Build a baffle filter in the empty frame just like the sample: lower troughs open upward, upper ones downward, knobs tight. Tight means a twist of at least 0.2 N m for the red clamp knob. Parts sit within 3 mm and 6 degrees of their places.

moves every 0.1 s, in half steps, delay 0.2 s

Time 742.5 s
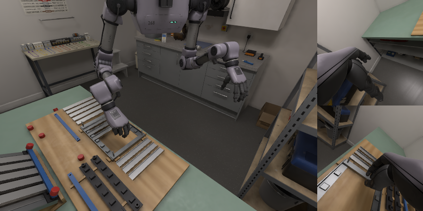C536 R464637376499600500576500435011t515534625i522560626m505560626r489540566l473538559e426592468 L594605420500600500468500595096t515512623i526395624m505394625r484394622l460398603e551596503

R583498427
R581498425500500500500
R577504429500502498500
R572510437
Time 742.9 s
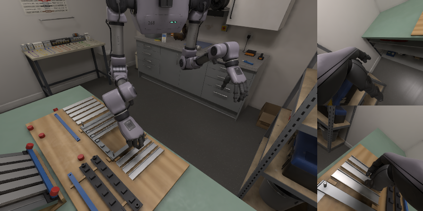C536 R482637360499600500576501435011t515534625i522560626m505560626r489540566l473538559e449594452 L594605420500600500468500595096t515512623i526395624m505394625r484394622l460398603e551596503

R550520458500500500500
R524534480
R504534494
R498522500
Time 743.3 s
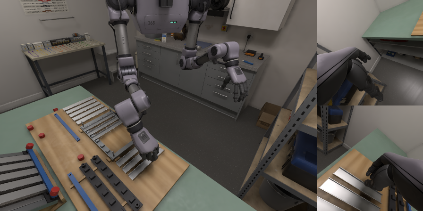C536 R494641350500600501576501435011t515534625i522560626m505560626r489540566l473538559e460591442 L595605420500600500468500595096t515512623i526395624m505394625r484394622l460398603e551596503

hold
hold
hold
hold
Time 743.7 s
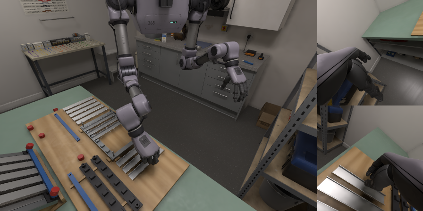C536 R494644349500600501575500434011t515534625i522560626m505560626r489540566l473538559e460591442 L594605420500600500468500595096t515512623i526395624m505394625r484394622l460398603e551596503

hold
R498514500498500500500
R498528500
R498530502
R500522500
R500518498
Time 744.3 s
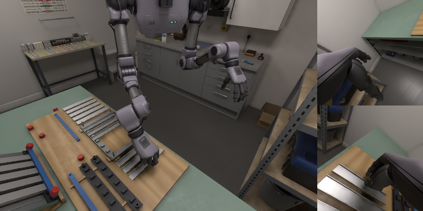C536 R493648350500600500575500434011t515534625i522560626m505560626r489540566l473538559e460591442 L594605420500600500468500595096t515512623i526395624m505394625r484394622l460398603e551596503

R500514500
R500508500
hold
hold
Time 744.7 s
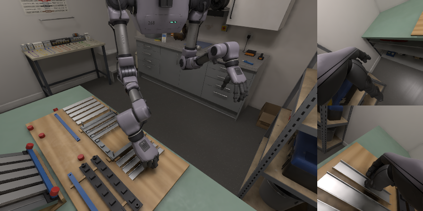C536 R493652349500600500575500434011t515534625i522560626m505560626r489540566l473538559e460591442 L594605420500600500468500595096t515512623i526395624m505394625r484394622l460398603e551596503

Rt500503500i500497500m500498500
Rt500506500i499493500m500494500
Rt500507500
Rt500507499i499494499m500494499
Rt500503499m500499499
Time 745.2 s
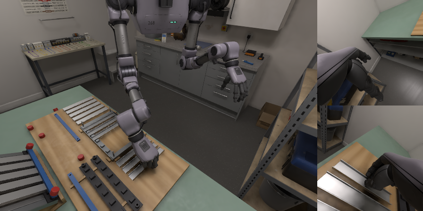C536 R493652349500600500575500434004t515537625i521555626m505556626r489540566l473538559e460591442 L594605420500600500468500595096t515512623i526395624m505394625r484394622l460398603e551596503

Rt501506497i500495498m500498498r500500498l500500499
R500498502t501508497i500495498m500497498r500500497l500500497
R500482500r500500497
R500460500t501508497i500495498m500496499r500500497l500500498
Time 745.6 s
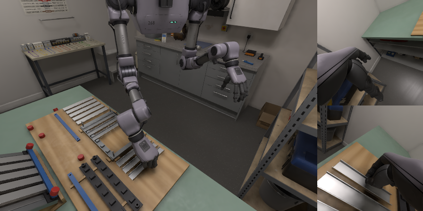C536 R493652349500600500575500434000t515540624i521553626m505554625r489540565l473538558e460591442 L594605420500600500468500595096t515512623i526395624m505394625r484394622l460398603e551596503

R498438500m500497499r500500497l500500498
R492424506r500500497l500500498
R468438526
R442464550r500501497l500501498
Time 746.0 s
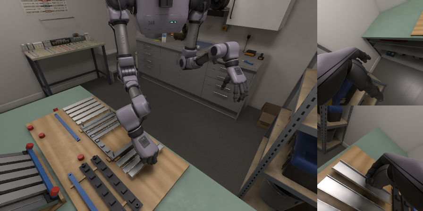C536 R493644350500600500575500434000t515540624i521553625m505553625r489540561l473538556e460591443 L594605420500600500468500595096t515512623i526395624m505394625r484394622l460398603e551596503

R427486567
R423496573
R423500571r500501499l500501498
R423502571
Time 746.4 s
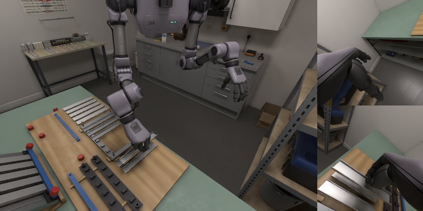C536 R481634361500600499575500434000t515540624i521553625m505553625r488541557l473539553e445595456 L594605420500600500468500595096t515512623i526395624m505394625r484394622l460398603e551596503

R421502571
R419502571502500500500r500501499l500501499
R423500569
R425502569
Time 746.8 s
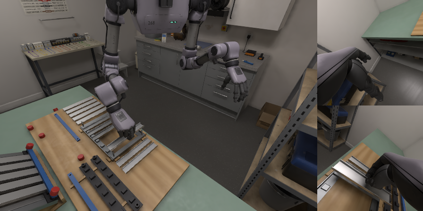C536 R464634377500600499575500434000t515540624i521553625m505553625r488542557l472540551e420590470 L594605420500600500468500595096t515512623i526395624m505394625r484394622l460398603e552596503

R438518556
R456536540
R478546522
R494542506
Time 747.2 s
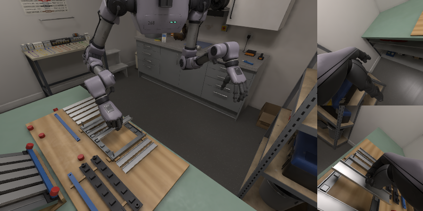C536 R450636389500600500575500434000t515540624i521553625m505553625r488543556l472541551e401580478 L594605420500600500468500595096t515512623i526395624m505394625r484394622l460398603e552596503

R500526500
R500510500
hold
R500500498
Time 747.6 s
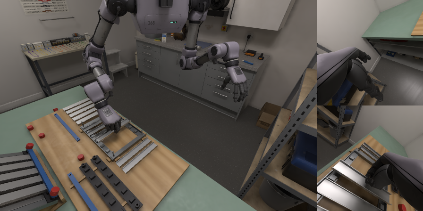C536 R447644392500600500575500434000t515540624i521553625m505553625r488543556l472541551e402580481 L595605420500600500468500595096t515512623i526395624m505394625r484394622l460398603e551596503

hold
hold
hold
R500512498500502502500
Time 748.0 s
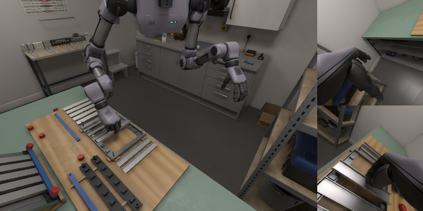C536 R447644391500600500575500434000t515540624i521553625m505553625r488543556l472541551e402580481 L594605420500600500468500595096t515512623i526395624m505394625r484394622l460398603e551596503

R500524496498502504500
R502524498
R500518500
R498514500
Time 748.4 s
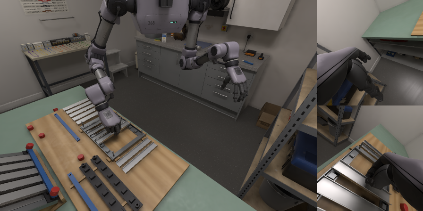C536 R447648391498600499575501434000t515540624i521553625m505553625r488543556l472541551e406582481 L595605420500600500468500595096t515512623i526395624m505394625r484394622l460398603e551596503

R500512500
R500508500
hold
hold
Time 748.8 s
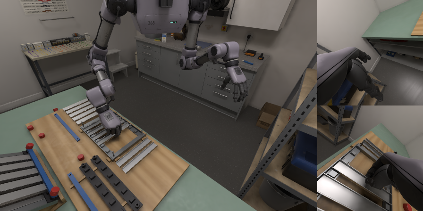C536 R447651391498600499575501434000t515540624i521553625m505553625r488543556l472541551e407583481 L594605420500600500468500595096t515512623i526395624m505394625r484394622l460398603e551596503

Rt501506499i500496499m500498499
Rt500502500i500499500m500499500
Rt500499500i500501500m500501500
hold
Ri500501500m500501500
Rt500499500i500501500m500501500
Rt500497500i500503500m500503500
Rt500495500i500504500m500504500
Rt500495500i500503500
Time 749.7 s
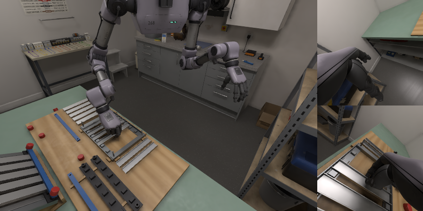C536 R447651391498600499575501434001t515538624i521555626m505555625r488543556l472541551e407583482 L594605420500600500468500595096t515512623i526395624m505394625r484394622l460398603e551596503

hold
R500498500t500498500
R500484500
R502464498t500501500i500502500r500499503l500499502
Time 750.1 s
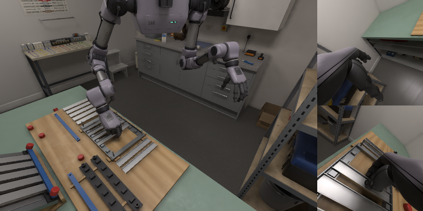C536 R447651391498600499575501434010t515534624i521558626m505558625r488543556l472541551e407583482 L594605420500600500468500595096t515512623i526395624m505394625r484394622l460398603e551596503

R504446496m500501500r500498506l501498505
R512436490r500497507l501497505
R536452468r500499506l500498505
R560478446500500498500r500500504l500499504
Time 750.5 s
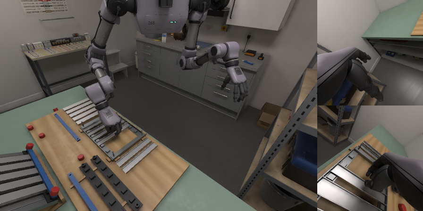C536 R448642390498600499575501434010t515534624i522560626m505559625r489541560l473539554e403581480 L594605420500600500468500595096t515512623i526395624m505394625r484394622l460398603e551596503

R576494435l500500503
R576498435
R576498435r500500501
R572500435502498500500
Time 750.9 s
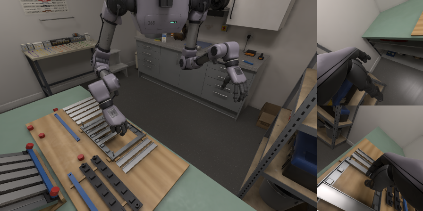C536 R458637381499600499575500433010t515534624i522560626m505559625r489540565l473537559e417589473 L595605420500600500468500595096t515512623i526395624m505394625r484394622l460398603e551596503

R573500433
R572500437500500498500
R562508448
R548518458500500500500
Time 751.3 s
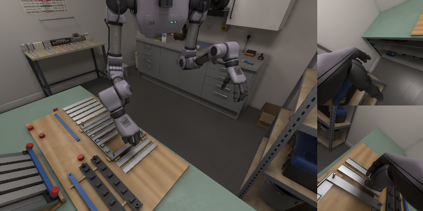C536 R477637364500600500575500434010t515534624i522560626m505559625r489540566l473537559e445595456 L594605420500600500468500595096t515512623i526395624m505394625r484394622l460398603e551596503

R530530474
R512534490
R500526502
hold
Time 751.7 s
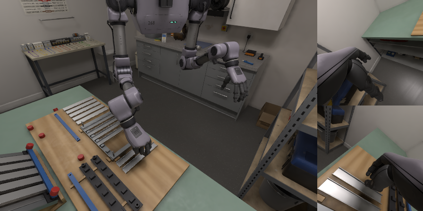C536 R486641357500600501575500434010t515534624i522560626m505559625r489540566l473537559e453594450 L595605420500600500468500595096t515512623i526395624m505394625r484394622l460398603e551596503

hold
hold
hold
R498514498
R496528496498498500500
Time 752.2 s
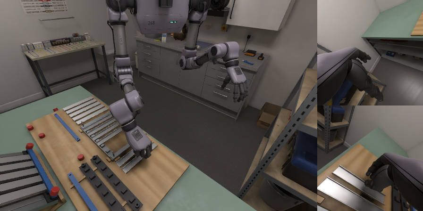C536 R486644357500600501575500434010t515534624i522560626m505559625r489540566l473537559e453594450 L594605420500600500468500595096t515512623i526395624m505394625r484394622l460398603e551596503

R498530498
R500524500
R500518500
R500514500
